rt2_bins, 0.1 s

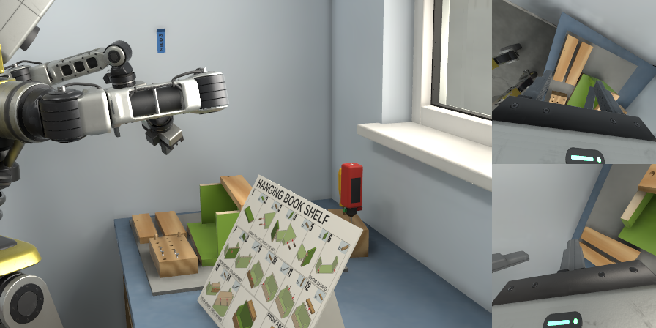R 545 -31 240, 58 41 -71, 2 -87 -49, 0. L 504 49 298, 18 0 -98, 85 -50 15, 80. Base. Camera -852 -1303 613, 79 57 -22, 58 -82 -3

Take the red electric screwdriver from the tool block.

0 128 128 128 128 128 128 255 128 128 128 128 128 128 69 128 128 128
